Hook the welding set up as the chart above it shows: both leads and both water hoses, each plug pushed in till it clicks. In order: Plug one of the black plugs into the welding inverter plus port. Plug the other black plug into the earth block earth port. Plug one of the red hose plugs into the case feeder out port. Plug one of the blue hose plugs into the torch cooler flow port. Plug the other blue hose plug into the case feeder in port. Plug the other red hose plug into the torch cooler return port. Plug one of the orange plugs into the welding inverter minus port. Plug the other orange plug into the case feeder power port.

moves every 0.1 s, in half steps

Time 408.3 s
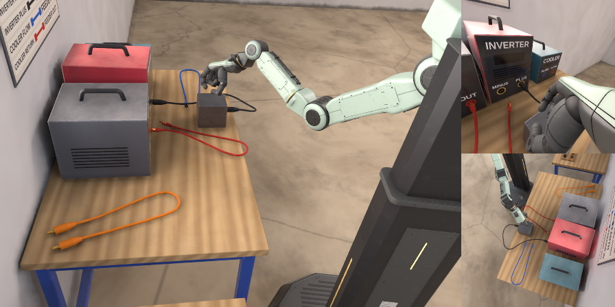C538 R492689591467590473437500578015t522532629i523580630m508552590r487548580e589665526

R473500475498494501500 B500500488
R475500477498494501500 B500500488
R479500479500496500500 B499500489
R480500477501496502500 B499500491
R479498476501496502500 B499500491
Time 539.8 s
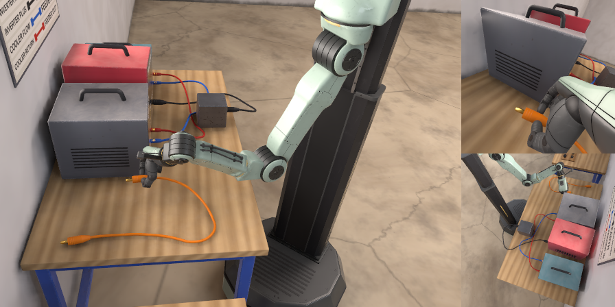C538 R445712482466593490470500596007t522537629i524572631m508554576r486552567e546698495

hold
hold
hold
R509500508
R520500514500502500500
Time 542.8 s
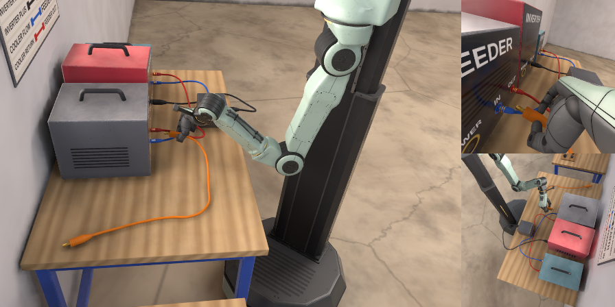C538 R467709540461592497493501600007t523537629i524572631m508554576r486552567e566707515

R495498546
R496498548
R496500548501500502500
R495500546
R495500546
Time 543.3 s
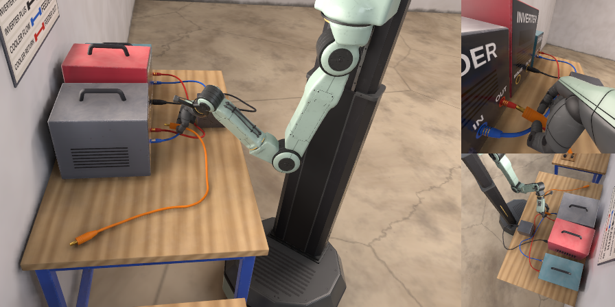C538 R466709553461592497493501600007t523537629i524572631m508554576r486552567e565707518

R494502548501500502500
R492502546
R493500541501498502500
R492500536
R494500529
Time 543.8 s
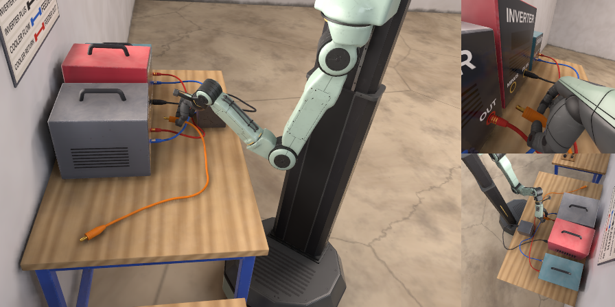C538 R464710566460592497492500600007t523537629i524572631m508554576r486552567e563706521

R496500520
R498500510
hold
hold
R499500508501498502500
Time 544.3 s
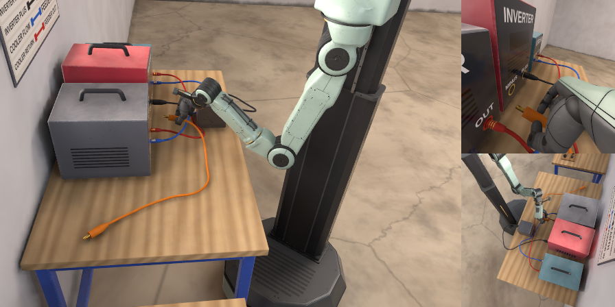C538 R463710569460591497492500600007t523537629i524572631m508554576r486552567e562706522

R496502520
R492504531498496501500
R489506536
R487508537501496502500
R485510534501496502500
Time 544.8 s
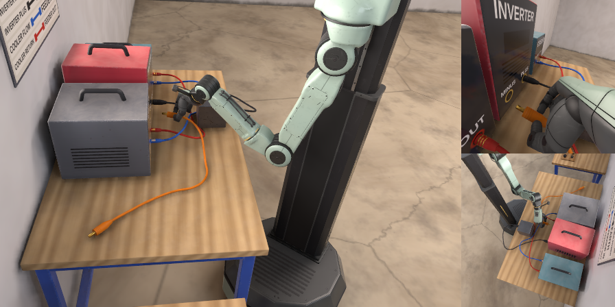C538 R460712576459591496489500599007t523537629i524572631m508554576r486552567e561705525

R485512531501496502500
R484514530501496502500
R481516527501496502500
R480518525501496502500
R481518521500496500500
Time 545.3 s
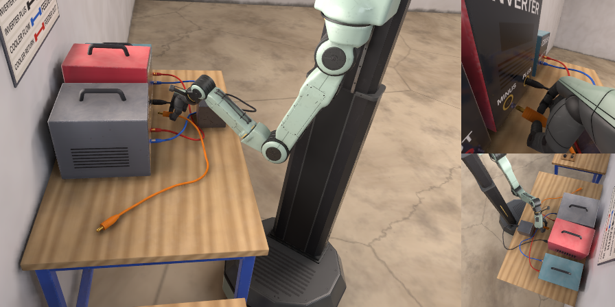C538 R455717585459591494485500599007t523537629i524572631m508554576r486552567e558704528

R480516517498496501500
R485514513
R489512509
hold
Rt498511495i502488493
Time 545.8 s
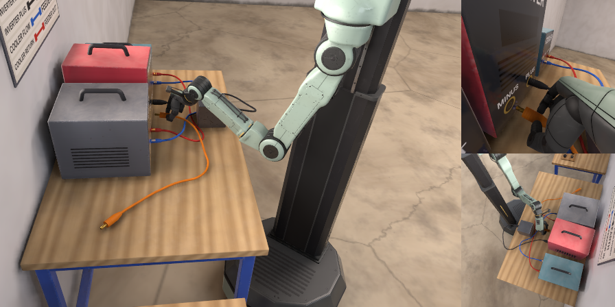C538 R451719588458591493484500599007t523537629i524572631m508554576r486552567e556703529

R499500498501498502500
hold
R500500500
hold
hold
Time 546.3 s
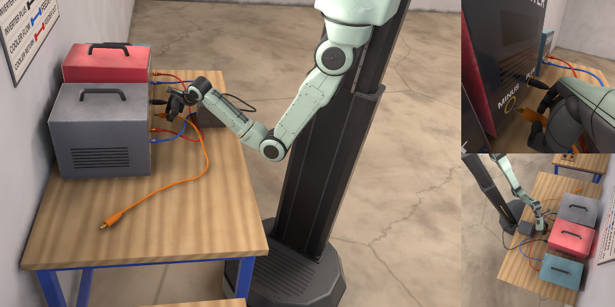C538 R451719588458590493484500599007t522537629i524572631m508554576r486552567e556703529

hold
hold
hold
hold
R496500501
R490500501
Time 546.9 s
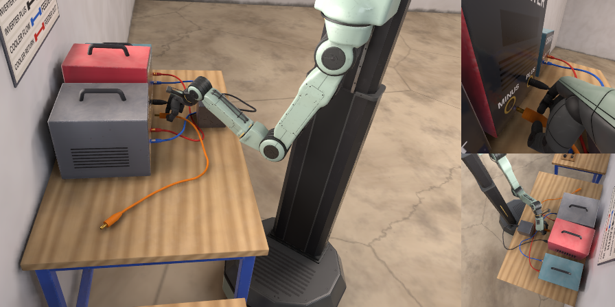C538 R451720588458590493484500599007t522537629i524572631m508554576r486552567e556703529

R489500499
R490498501
R493498501
hold
hold
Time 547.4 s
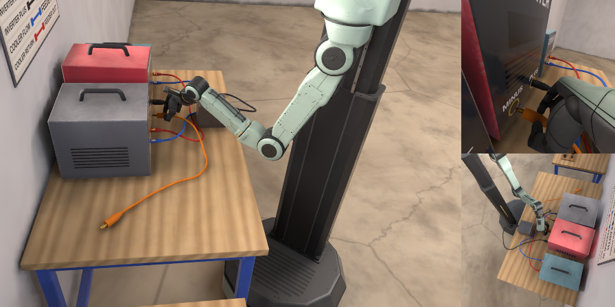C538 R449719588458590493484500599007t522537629i524572631m508554576r486552567e554703530

R500500500
hold
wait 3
R497496500
hold
R499496498
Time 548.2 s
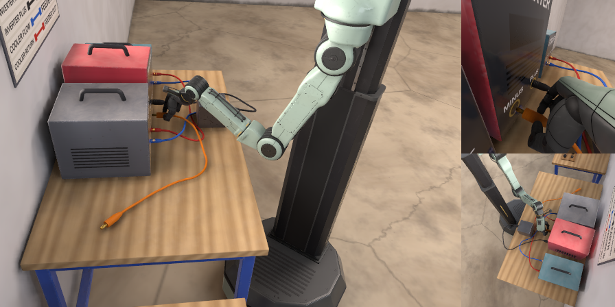C538 R448719588458590493484500599007t522537629i524572631m508554576r486552567e554703530

R499496498
hold
R500498500
hold
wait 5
R497500500
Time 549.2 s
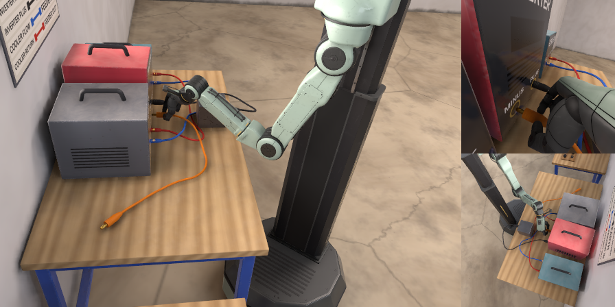C538 R448718587458590493484500599007t521537629i524572631m508554576r486552567e553702530

hold
R497500500
R496500501
R494500500
hold
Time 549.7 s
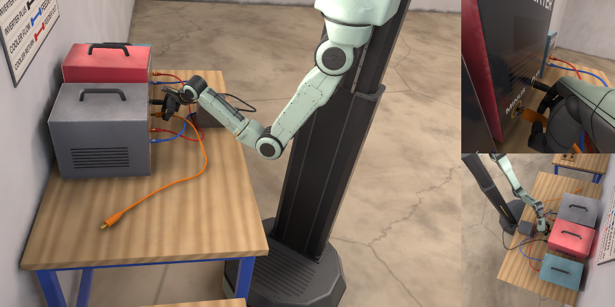C538 R447719587458590493484500599007t521537629i524572631m508554576r486552567e553702530

R497498500
R496498501
hold
R497500500
R497498500t501511496
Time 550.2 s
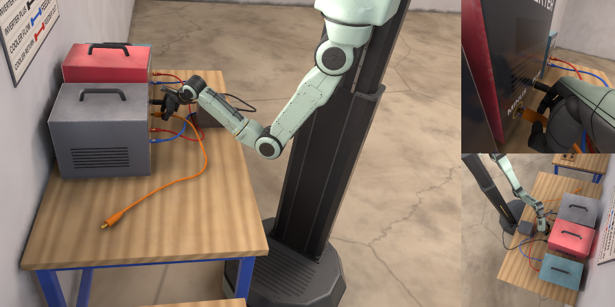C538 R446719587458590493484500599007t521537629i524572631m508554576r486552567e552702530

R497500500
R496502498
R494500500
R500500500
hold
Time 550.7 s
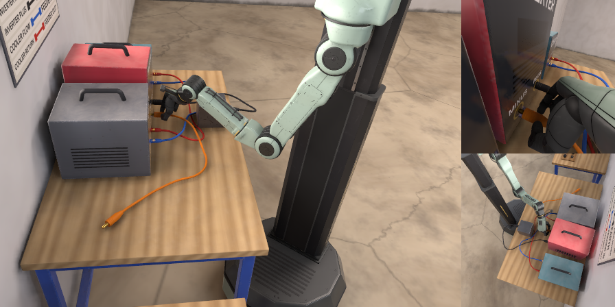C538 R446718587457590493483500599007t522537629i524572631m508554576r486552567e552702530

hold
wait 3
Rt502514494
R497500500t502516492i503485492
R493500498t502517492
R489498499
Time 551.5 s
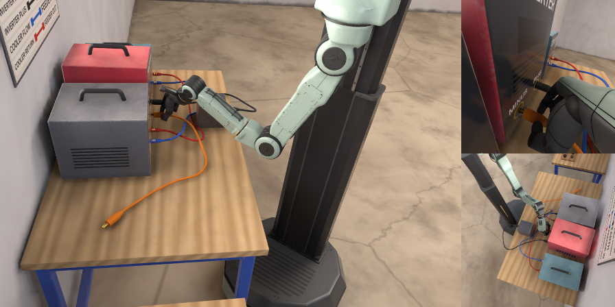C538 R446719587458590493484500599007t522537629i524572631m508554576r486552567e551702530

R489500499
hold
R493500498
R493498498
R493500498
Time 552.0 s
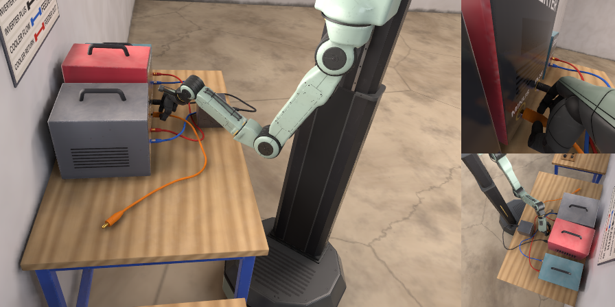C538 R444719587458590493484500599007t521537629i524572631m508554576r486552567e550701531

R493500498
R493500498
hold
R493500498
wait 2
R490498498t503521490i504481489
R486498496t503522489i504480488
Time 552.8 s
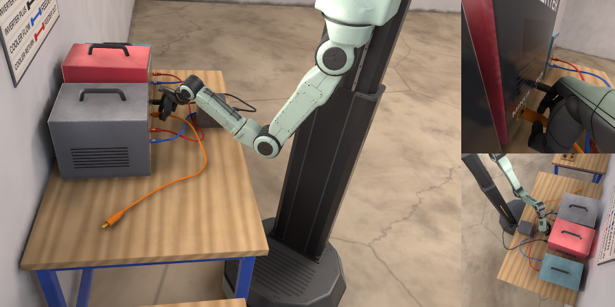C538 R444719587458590493484500599007t521537629i524572631m508554576r486552567e550701531

R483498496t504523489i505479488
R483498496
R482498494
R480498496
R479498497
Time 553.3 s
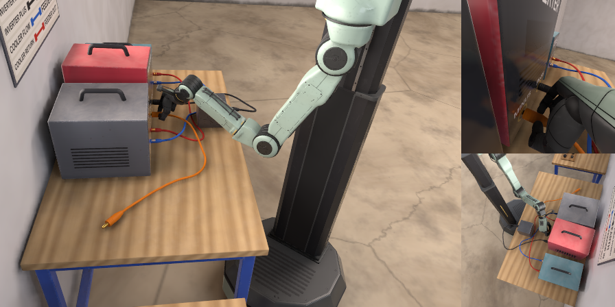C538 R443718587458590493484500599007t521537629i524572631m508554576r486552567e549701531

R480500496
R483498496
R483498496
R480500496
R479500497
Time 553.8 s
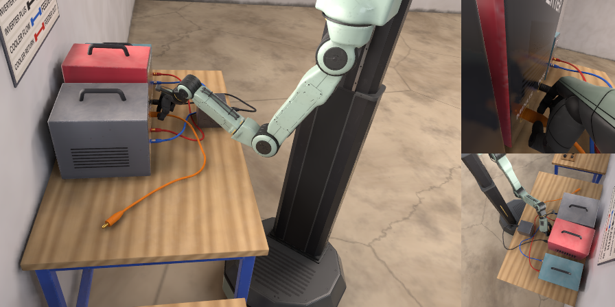C538 R442718587458590493484500599007t520537629i524572631m508554576r486552567e548700531

R478500496
hold
hold
R478500496
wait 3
R482500497t505520490i504480488
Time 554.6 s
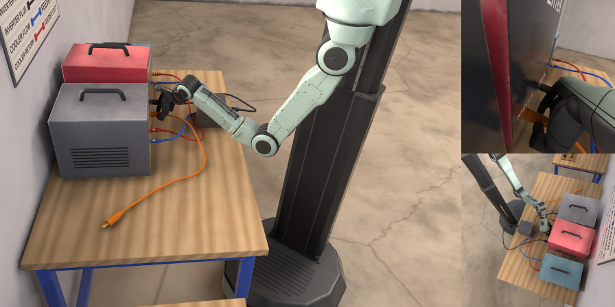C538 R442718587458590494484500599007t519538629i524573631m508554576r486552567e548700531

R486500496t505518491i504482489
R492498497t505517492i504483490
R497498497500498500500t504516493i502484491
R502498496
R506498498t502515493
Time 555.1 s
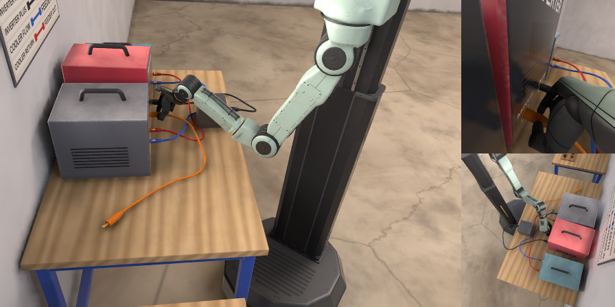C538 R442718587457590494484500599007t520537629i524573631m508554576r486552567e549701531

R511500501i503485492
R511500501
hold
R507500502
R507500502500500497500t502514493
R506500500
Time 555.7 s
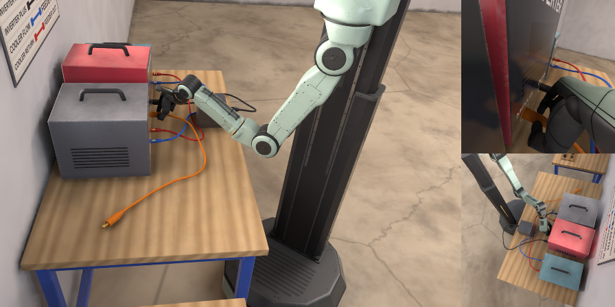C538 R442718587459591493484500599007t522537629i524572632m508554576r486552567e549701531

hold
hold
R503498500
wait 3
R500498500
hold
hold
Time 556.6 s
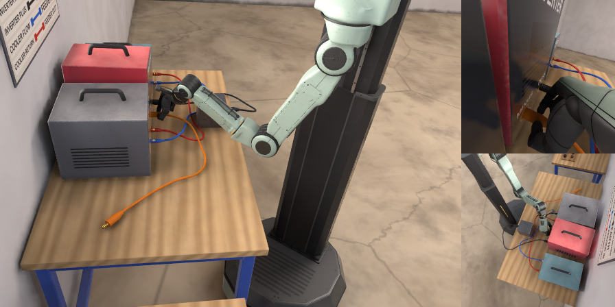C538 R442718587459591494484500599007t522537629i524573632m508554576r486552567e548700531

hold
R502500499t501510496i502490495
R503500500t500503499i500497499
R503502500t500499500i500501500
hold
R503502500t500499500i500501500
Rt500498500i500501500
Rt500496501i500503500
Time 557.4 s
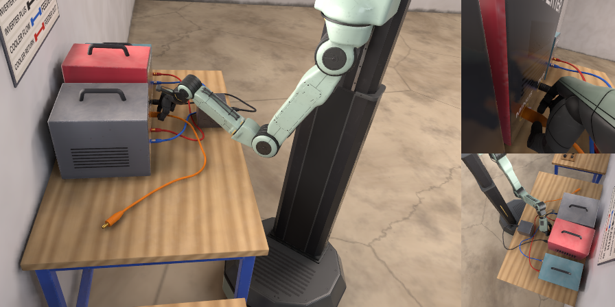C538 R443718587459591493484500599010t522535629i524574632m508554576r486552567e549701531

Rt500492501i499509499m500499504r500498504
Rt500491500i499511498m500500507r500498506
Rt500493501i499509499m500500507r500499506
Rt500498499i499504500m500500507r500499507
Rm500499506r500499506
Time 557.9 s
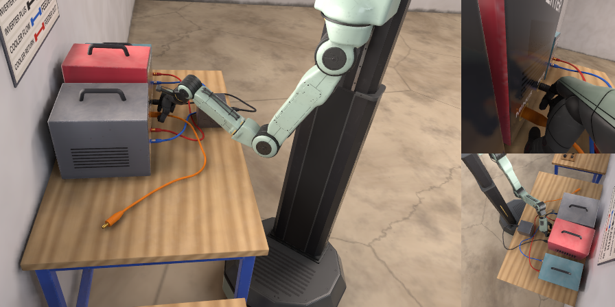C538 R443718587459591493484500599025t522525630i522586630m508554584r487550574e549701531

Rm500499505r500498505
hold
R501498502
R503496500r500500501
R506492500
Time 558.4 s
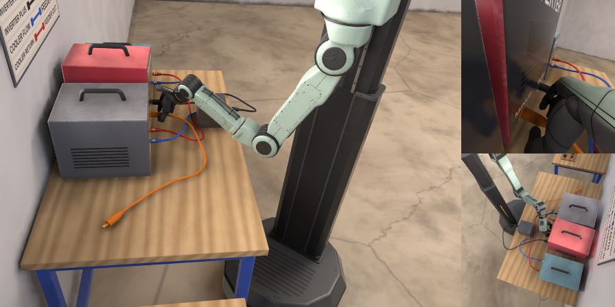C538 R443718587459591493484500599024t522526629i522586631m508553589r487548579e549701531

R508482501
R508476501
R504484502
hold
hold
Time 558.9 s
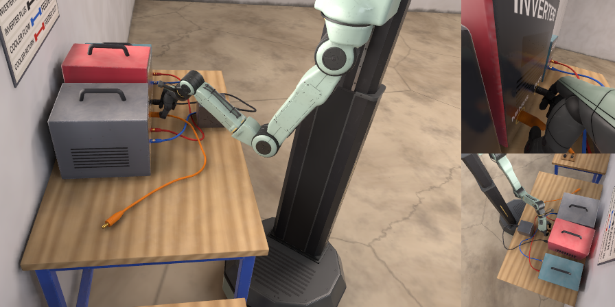C538 R444714587459591493484500599024t522526629i522586631m508553589r487548580e549701531

R503496497
R513480494
R525466489500498500500
R533458477500496500500
R537458460
